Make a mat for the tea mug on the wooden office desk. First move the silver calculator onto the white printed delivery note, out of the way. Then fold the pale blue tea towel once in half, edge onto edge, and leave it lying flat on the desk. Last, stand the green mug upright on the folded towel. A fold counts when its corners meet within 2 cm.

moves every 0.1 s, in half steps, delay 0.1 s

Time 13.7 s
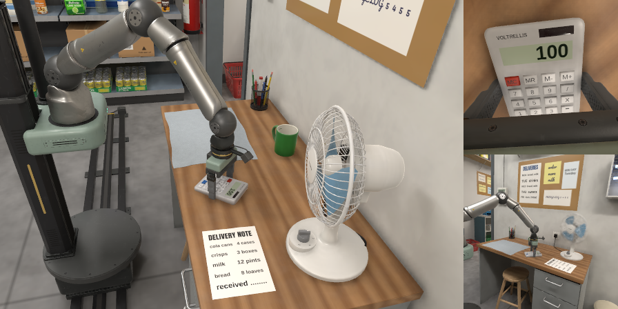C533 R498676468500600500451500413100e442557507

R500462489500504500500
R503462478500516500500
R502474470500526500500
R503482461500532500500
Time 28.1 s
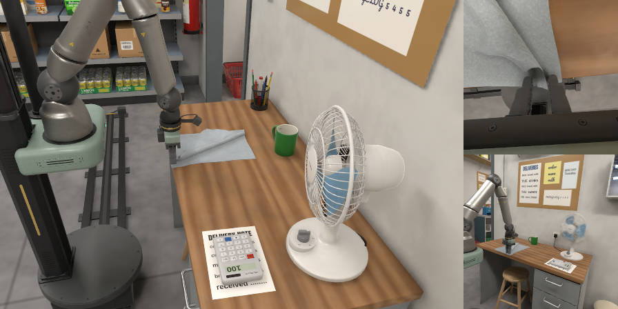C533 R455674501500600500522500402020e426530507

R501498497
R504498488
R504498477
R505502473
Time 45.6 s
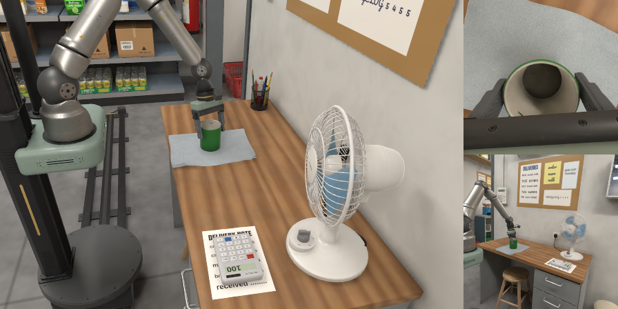C533 R488662528515597479421500439103e418538548

hold
R499490503
R494470506
R491446510
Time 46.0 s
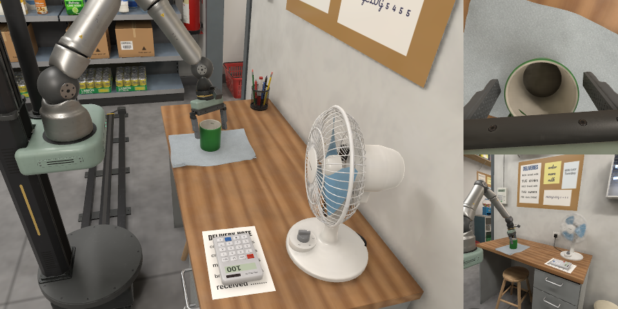C533 R488660528515597479421500439110e418538548

R487428516
R487420517
R487422517
R490436512500500500500
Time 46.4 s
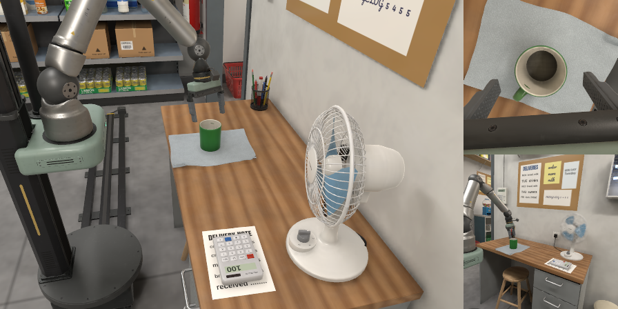C533 R485644531516597480421500439110e407530546

R493454509
R498474505
R499490503
hold
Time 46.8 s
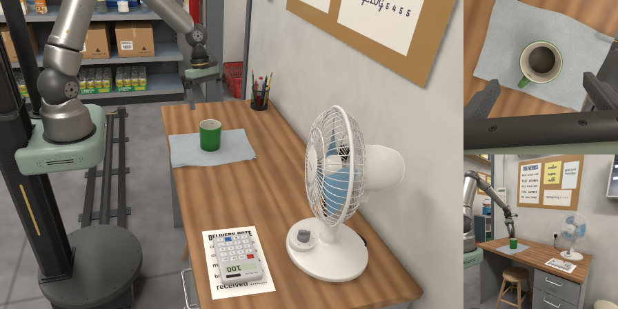C533 R484635533516597480421500439110e401526542

hold
hold
hold
hold
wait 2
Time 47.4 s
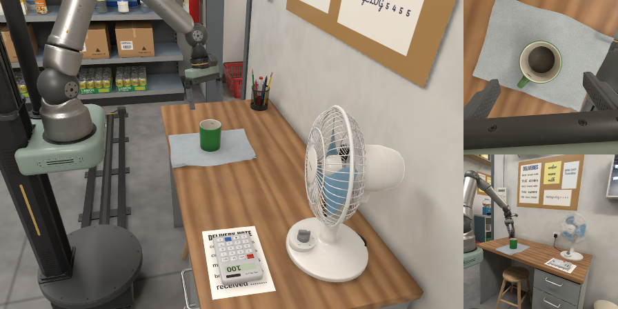C533 R483635533516597480421500439110e400526542

hold
hold
hold
hold
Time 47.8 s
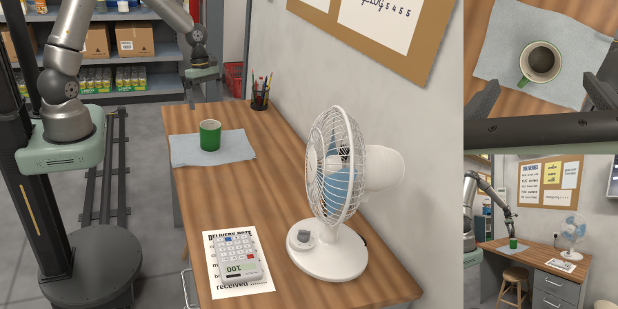C533 R483635533516597480421500439110e400526542

hold
hold
hold
hold
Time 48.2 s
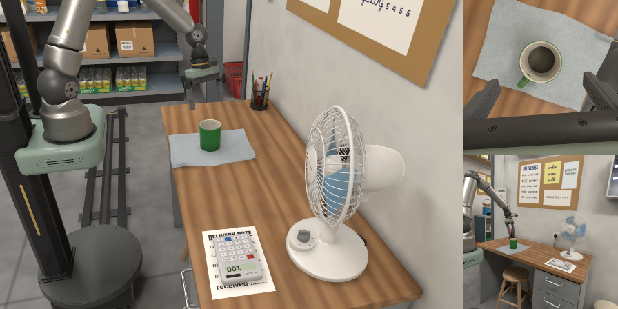C533 R483635533516597480421500439110e400526542

done
